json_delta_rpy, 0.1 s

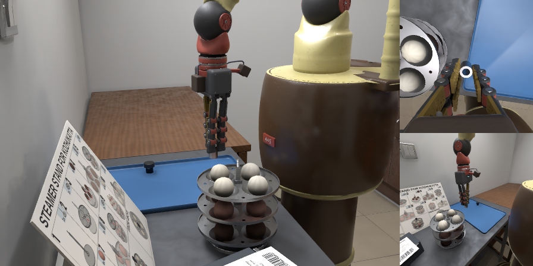R 433 114 180, 0 -1 -100, 4 -100 1, 20. Camera 799 912 490, -37 -88 -31, -92 39 -2

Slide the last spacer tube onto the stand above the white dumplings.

{"arm": {"position": {"x": 3.2, "y": 20.8, "z": 8.3}, "rotation": {"roll": 0.1, "pitch": 0.0, "yaw": 1.3}, "grip": 0.12}}
